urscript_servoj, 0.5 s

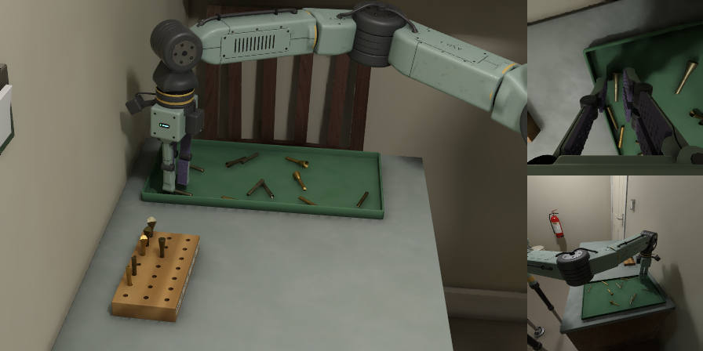R joints 41 98 -91 71 96 -90 -136, 856 -55 37, 4 -1 -100, -24 -97 0, 20. Torso joints 601. Base. Camera 635 1270 790, 4 -87 -49, -100 -7 4
servoj([0.7099, 1.7044, -1.5850, 1.2439, 1.6761, -1.5740, -2.3652])
rq_move(212)
set_torso([0.601])
set_base([0.000, 0.000, 0.0000])

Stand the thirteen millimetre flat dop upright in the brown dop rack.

servoj([0.7161, 1.6806, -1.5941, 1.2525, 1.6570, -1.5575, -2.3634])
set_base([0.000, 0.000, -0.0002])
